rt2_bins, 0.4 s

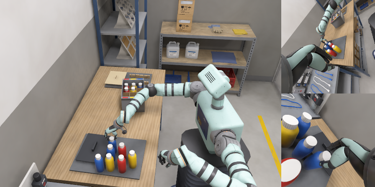R 635 -101 139, 0 0 -100, 99 -10 0, 25, tips 13 15 104, 19 53 106, 4 51 106. L 364 282 341, 4 -4 -100, -50 86 -6, 12, tips 12 -27 105, 17 -52 105, 4 -51 106. Base. Camera 554 993 1307, -8 -80 -60, -99 11 -1

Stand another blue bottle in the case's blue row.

0 128 127 185 128 128 128 225 128 128 128 127 127 128 128 127 127 128 128 128 128 128 128 218 128 128 128 128 128 128 128 128 128 128 128 128
